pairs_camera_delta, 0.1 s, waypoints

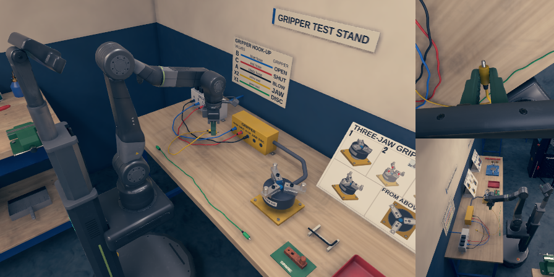R 24 -31 1261, 1 81 59, 0 59 -81, 13. Base. Camera 1764, -2 -81 -59

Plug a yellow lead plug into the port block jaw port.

position x=+34 y=+23 z=+28 rotation rx=-0.4 ry=-9.1 rz=-6.9 grip=-13 | base forward=+0 left=+0 turn_left=+0.0
